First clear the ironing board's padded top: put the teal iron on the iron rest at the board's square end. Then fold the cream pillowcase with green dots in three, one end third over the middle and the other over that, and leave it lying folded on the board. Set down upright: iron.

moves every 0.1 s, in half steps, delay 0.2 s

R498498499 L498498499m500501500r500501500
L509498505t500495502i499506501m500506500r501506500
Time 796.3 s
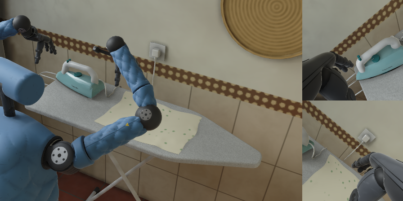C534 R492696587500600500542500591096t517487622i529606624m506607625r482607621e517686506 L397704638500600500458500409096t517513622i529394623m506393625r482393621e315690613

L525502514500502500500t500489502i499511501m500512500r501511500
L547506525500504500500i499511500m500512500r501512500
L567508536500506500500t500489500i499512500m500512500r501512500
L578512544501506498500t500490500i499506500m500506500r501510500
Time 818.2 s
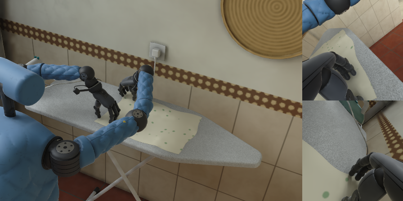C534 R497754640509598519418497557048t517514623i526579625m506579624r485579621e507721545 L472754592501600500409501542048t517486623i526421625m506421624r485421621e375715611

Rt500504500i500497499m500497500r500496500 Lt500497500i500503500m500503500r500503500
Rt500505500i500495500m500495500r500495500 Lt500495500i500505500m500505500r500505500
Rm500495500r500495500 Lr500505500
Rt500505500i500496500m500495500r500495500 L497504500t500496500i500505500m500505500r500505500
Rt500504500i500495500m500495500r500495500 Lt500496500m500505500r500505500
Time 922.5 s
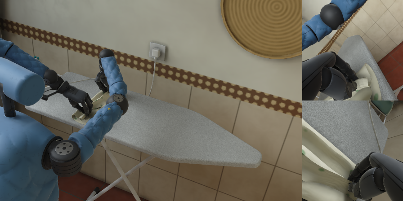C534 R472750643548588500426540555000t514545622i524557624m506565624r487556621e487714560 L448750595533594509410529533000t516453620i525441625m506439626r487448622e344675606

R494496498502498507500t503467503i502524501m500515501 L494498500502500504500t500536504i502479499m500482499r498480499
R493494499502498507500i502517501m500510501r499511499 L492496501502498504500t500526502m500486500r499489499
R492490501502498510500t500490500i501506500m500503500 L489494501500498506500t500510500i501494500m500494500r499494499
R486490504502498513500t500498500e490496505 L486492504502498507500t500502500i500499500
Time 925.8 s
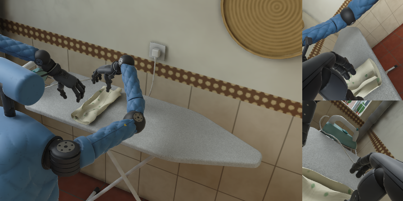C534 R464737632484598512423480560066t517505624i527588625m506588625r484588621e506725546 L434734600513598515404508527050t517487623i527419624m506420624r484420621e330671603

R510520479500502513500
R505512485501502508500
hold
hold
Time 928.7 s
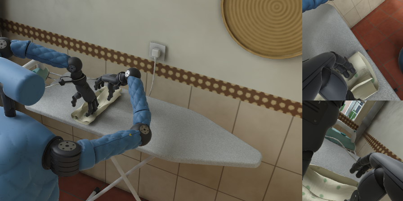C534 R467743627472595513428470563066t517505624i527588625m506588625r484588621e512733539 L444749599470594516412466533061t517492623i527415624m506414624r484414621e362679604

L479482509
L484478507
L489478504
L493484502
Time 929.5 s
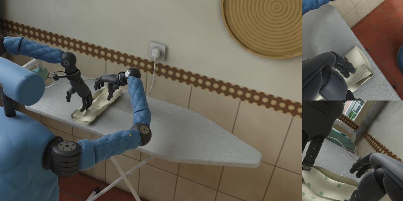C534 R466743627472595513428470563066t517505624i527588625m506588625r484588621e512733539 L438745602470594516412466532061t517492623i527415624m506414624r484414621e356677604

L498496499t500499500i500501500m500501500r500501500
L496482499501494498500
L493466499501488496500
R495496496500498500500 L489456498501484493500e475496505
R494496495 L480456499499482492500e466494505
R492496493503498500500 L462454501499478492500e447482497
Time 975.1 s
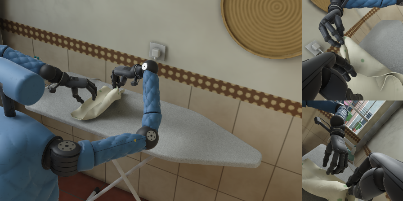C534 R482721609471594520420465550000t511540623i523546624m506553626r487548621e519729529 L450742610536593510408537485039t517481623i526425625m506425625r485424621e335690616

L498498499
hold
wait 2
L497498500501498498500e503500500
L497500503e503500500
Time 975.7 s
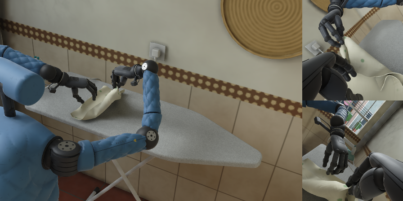C534 R482721609471594520420465550000t511540623i523546624m506553626r487548621e519729529 L450742610536593510408537485039t517481623i526425625m506425625r485424621e335690616

L499502507503496497500e502502501
L500504513504494495500e506500500
L500504513505492494500e504502501
L501502514504490493500e505508504
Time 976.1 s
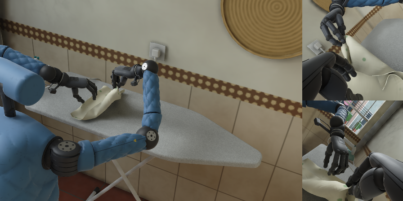C534 R482721609471594520420465550000t511540623i523546624m506553626r487548621e519729529 L450743612537592512409539483039t517481623i526425625m506425625r485424621e335690616

L500502516505490491500e506506502
L500502518508490488500e507504501
L503498515507492485500e507504501
L505496512506494484500e506506502
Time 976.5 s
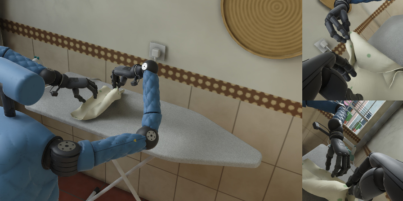C534 R482721609471594520420465550000t511540623i523546624m506553626r487548621e519729529 L451744616542589518413545478039t517481623i526425625m506425625r485424621e335691616

L506492508504496483500e506506502
L506490502504498480500e506506502
L505488497503500479500e506506502
L505488491501502477500e505508504
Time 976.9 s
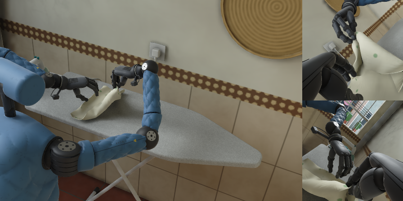C534 R482721609471594520420465550000t511540623i523546624m506553626r487548621e519729529 L453743619552582523421556477039t517481623i526425625m506425625r485424621e336691616

L506488487500506479500e506506502
L504488483499508480500e505510504
L503486479499510480500e503506503
L501486477499510483500e503506503
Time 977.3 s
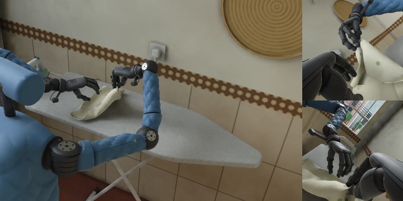C534 R482722609471594520420465550000t511540623i523546624m506553626r487548621e519729529 L455741617565573522430568479039t517481623i526425625m506425625r485424621e336691616

L500492476499512486500e503506503
L500492479498510487500e502508504
L499492480498508490500e502510504
L497494485498508493500e500506503
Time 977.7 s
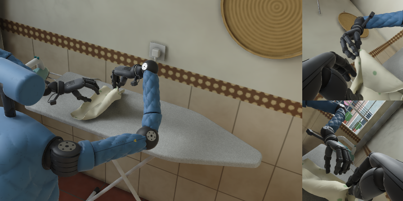C534 R482721609471594520420465550000t511540623i523546624m506553626r487548621e519729529 L456739612575565515437576484039t517481623i526425625m506425625r485424621e337691616

R498498499 L498498490e503508503
L500494494498502499500e504504501
hold
hold
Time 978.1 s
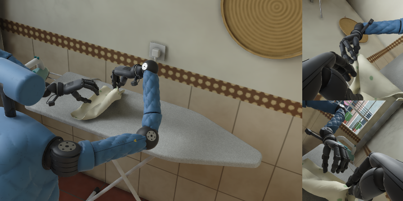C534 R482721610471594520420465550000t511540623i523546624m506553626r487548621e519729529 L456738609578562511440578485039t517481623i526425625m506425625r485424621e337692617

hold
hold
hold
hold
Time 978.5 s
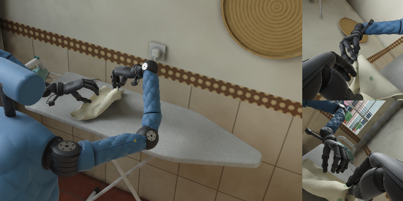C534 R482721610471594520421465550000t511540623i523546624m506553626r487548621e519729529 L456738609578562511440578485039t517481623i526425625m506425625r485424621e337692616

hold
hold
hold
hold
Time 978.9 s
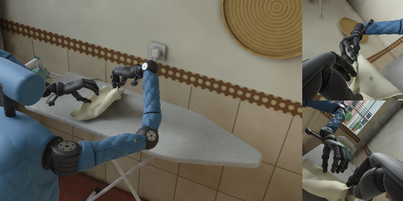C534 R482721609471594520420465550000t511540623i523546624m506553626r487548621e519729529 L456738609578562511440578485039t517481623i526425625m506425625r485424621e337692616

hold
hold
hold
L507512498t500502500i500499500m500499500r500499500e508528512
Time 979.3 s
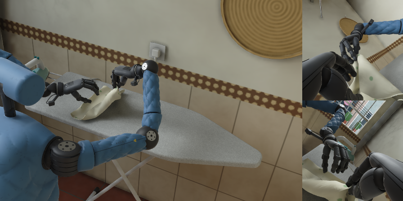C534 R482721609471594520420465550000t511540623i523546624m506553626r487548621e519729529 L456738609578562511440578485039t517481623i526425625m506425625r485424621e337692616

L517526499e520548517
L523526498t500501500
L523518498501500498500
L523508498
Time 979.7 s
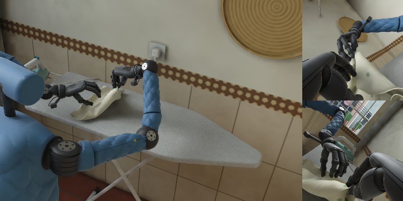C534 R482721610472594520420465550000t511540623i523546624m506553626r487548621e519728529 L458742609578562511440578485042t517482623i526424625m506424625r485424621e339696618

L523502501
L523498501
L521498503
L516498500
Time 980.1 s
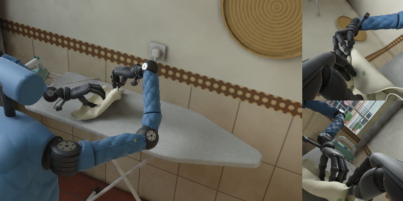C534 R482721609471594520420465550000t511540623i523546624m506553626r487548621e519728529 L464744609578561511440579485042t517482623i526424625m506424625r485423621e344700619

L510498501
hold
hold
Lr500502500
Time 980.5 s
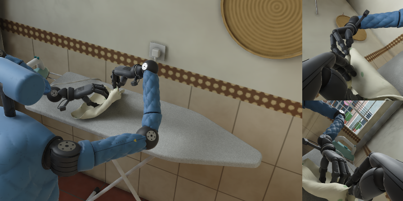C534 R482721609471594520420465550000t511540623i523546624m506553626r487548621e519728529 L468744610578561511440579485042t517482623i526424625m506424625r485423621e347701619

Lt500493500i500504500m500502500r501506500
Lt500498500i500502500r500502500
L500498497t500497500r500504500
Lt501487498i499507499m500505499r500504500
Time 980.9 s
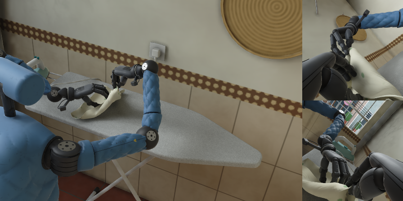C534 R482721609471594520420465550000t511540623i523546624m506553626r487548621e519728529 L468744610578561511440579485037t517479623i526426625m506425625r485427621e347701619

Lt502477494i499513497m500507498
Lt502474492i499516497m500509498r500504500
Lt502481493i499512497m500508498r500505500
Li499508498m500507499r500505500
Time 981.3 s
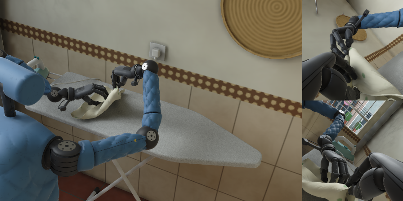C534 R482721609471594520421465550000t511540623i523546624m506553626r487548621e519728529 L468744610578561511440579485012t518462620i525436623m506431623r485431621e348701619

L496498499t501492498i499508498m500506500r500505500
L494498498r500504500e500500500
L494498498t501490496i499510497m500506499r500505500
L494500498t501488495i499511496m500506498r500505500
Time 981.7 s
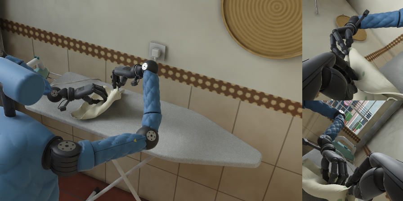C534 R482721609471594520420465550000t511540623i523546624m506553626r487548621e519728529 L467744610578561511440579485000t519455618i525441623m506438623r486437621e348701619

L494502498i499512496m500505499
L494502498t502488495m500503499
L493502496t502488495i499513496m500503500r500502500
L491502498t502487494i499514495r500502500
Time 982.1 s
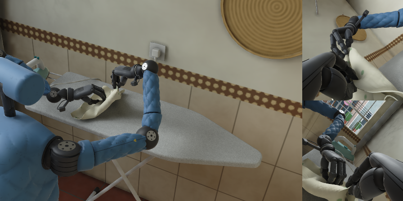C534 R482721609471594520420465550000t511540623i523546624m506553626r487548621e519728529 L467745610578561511440579485000t518454619i525441623m506444622r486443621e347701619

Lt502486494m500502500r500502500
Li499515495m500502499r500502500
Lm500502499
Lt502485493i499516494m500503499r500502500
hold
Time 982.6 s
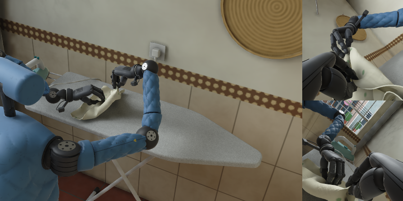C534 R482721609471594520420465550000t511541623i523546624m506553626r487548621e519728529 L466746610578561511440579485000t517453619i525441624m506446622r487446621e347702619

Lm500503499
Li499516494
Lt503484493m500503499
hold
Li499517494r500501500
Lt503484492m500504498
Lr500501500
Lt503483492i499518493r500501500
L498496496499500502500
L495488488498494509500
L490480481498488517500m500504499
L488476477497484521500r500501500e522412459
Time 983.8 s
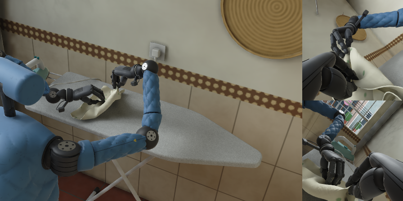C534 R482721609471594520420465550000t511541623i523546624m506553626r487548621e519728529 L466746609578562511440578485000t517453620i525441625m506447622r487448621e347701619

L488480474495484522500t503482491e526414451
L491480474493482520500i498519493m500504498e525430453
L491480474494480519500e522442456
L492480469496478520500m500505498e526450454
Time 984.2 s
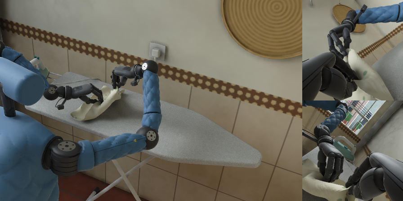C534 R482721609471594520420465550000t511540623i523546624m506553626r487548621e519729529 L464742605567572516431569476000t517453620i525441625m506448623r487449621e351684611

L493482465495476522500e530452450
R496498499500500497500 L497484463493472520500t503481491r500501500e536456446
L501484462494470519500i498519492e540464447
R493498499498500496500 L501486462493472518500e540482460
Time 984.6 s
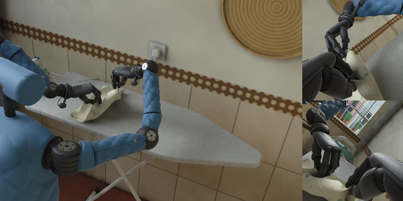C534 R482721609471594520420465550000t511540623i523546624m506553626r487548621e519729529 L462739599552582523427556462000t517453620i524442626m506448623r487449621e356672600

R492498501498500496500 L502490464491472513500e538496474
R490498502498500496500 L500492469492472509500e536506486
R492500501497500495500 L501496472492474506500e536516494
R490500499497502495500 L501496474492476506500e534522500
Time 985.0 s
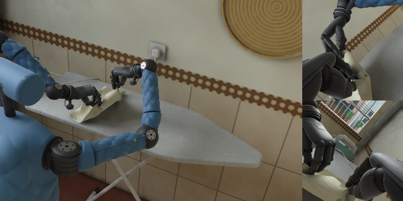C534 R482722610474595519420468550000t511541623i523546624m506553626r487548621e518728530 L462737591535589528431545444000t517453621i525441626m506448623r487450621e364666590

R489500501498502493500 L500496476492476506500e536524502
R489500501498500493500 L501496477492476506500e537528503
R489498501498500493500 L501496477493476505500e537530503
R489500501497500492500 L500498482495476506500e537532503
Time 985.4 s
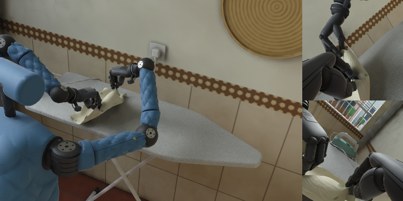C534 R480723610478596517419472551000t511541623i523546624m506553626r487548621e518727531 L462736586525593528441538429000t517453621i525441626m506448623r487450621e372670589

R489500501497500492500 L500496484495480506500e533530502
R492498501 L501498490496488502500e520520501
Le509510502
L497498497500500500500
